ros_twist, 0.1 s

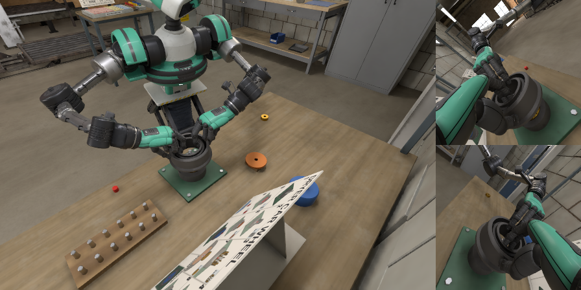R 504 -244 995, 7 33 -94, 6 94 34, 25, tips 15 27 124, 23 67 125, 7 67 125, -10 42 56, -22 42 51. L 514 -142 996, 2 -33 -94, 9 94 -33, 26, tips 16 -25 124, 24 -66 126, 8 -66 126, -11 -43 56, -22 -42 51. Base. Camera 985 -397 1471, -61 41 -68, 55 83 0

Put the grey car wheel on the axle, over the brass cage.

right_twist: {linear: {x: -0.001, y: 0.005, z: -0.030}, angular: {x: -0.19, y: 0.00, z: 0.00}}
right_gripper: {position: 0.011}
right_thumb: {thumb_x: 0.000, thumb_y: 0.000, thumb_z: 0.000}
right_index: {index_x: 0.000, index_y: 0.000, index_z: 0.000}
right_middle: {middle_x: 0.000, middle_y: 0.000, middle_z: 0.000}
right_ring: {ring_x: 0.000, ring_y: 0.000, ring_z: 0.000}
right_little: {little_x: 0.000, little_y: 0.000, little_z: 0.000}
left_twist: {linear: {x: -0.007, y: 0.002, z: -0.045}, angular: {x: -0.15, y: 0.01, z: 0.00}}
left_gripper: {position: 0.011}
left_thumb: {thumb_x: 0.000, thumb_y: 0.000, thumb_z: 0.000}
left_index: {index_x: 0.000, index_y: 0.000, index_z: 0.000}
left_middle: {middle_x: 0.000, middle_y: 0.000, middle_z: 0.000}
left_ring: {ring_x: 0.000, ring_y: 0.000, ring_z: 0.000}
left_little: {little_x: 0.000, little_y: 0.000, little_z: 0.000}
cmd_vel: {linear: {x: 0.000, y: 0.000}, angular: {z: 0.00}}
